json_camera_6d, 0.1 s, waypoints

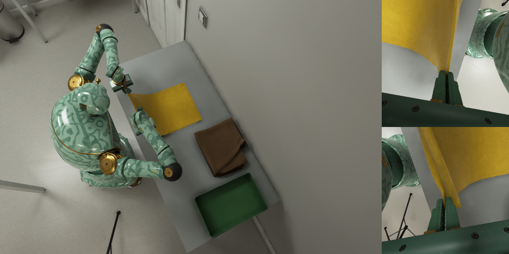R -244 27 1340, -1 30 95, 89 -43 14, 5. L -370 -205 1367, 1 30 95, -90 42 -13, 3. Base. Camera 2224, 6 -33 -94
{"right": {"position": [-0.244, 0.027, 1.340], "rotation": [-0.448, -0.854, 0.265, 0.894, -0.426, 0.139], "gripper": 0.005}, "left": {"position": [-0.370, -0.205, 1.367], "rotation": [0.443, 0.853, -0.277, -0.897, 0.424, -0.128], "gripper": 0.003}, "base": [0.000, 0.000, 0.000]}

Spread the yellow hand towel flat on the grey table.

{"right": {"position": [-0.243, 0.022, 1.325], "rotation": [-0.448, -0.853, 0.267, 0.894, -0.426, 0.137], "gripper": 0.005}, "left": {"position": [-0.369, -0.211, 1.352], "rotation": [0.443, 0.853, -0.276, -0.897, 0.425, -0.124], "gripper": 0.001}, "base": [0.000, 0.000, -0.001]}
